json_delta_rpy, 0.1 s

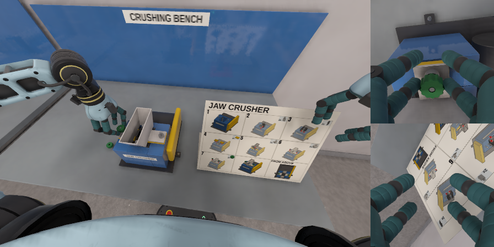R 331 -332 314, 0 -1 -100, 87 49 0, 36, tips 19 -26 131, 19 26 131, -19 26 131, -19 -26 131. L 368 284 182, 0 0 -100, 99 -16 0, 19, tips 19 18 131, 19 -17 131, -19 -21 132, -19 20 132. Camera 126 6 550, 60 5 -79, 9 -100 0

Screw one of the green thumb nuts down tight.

{"left": {"position": {"x": 2.0, "y": -1.3, "z": -0.4}, "rotation": {"roll": 0.0, "pitch": -0.4, "yaw": -8.2}, "middle": {"middle_x": 0.0, "middle_y": 1.2, "middle_z": -1.1}, "ring": {"ring_x": 0.0, "ring_y": -0.1, "ring_z": -1.0}}}
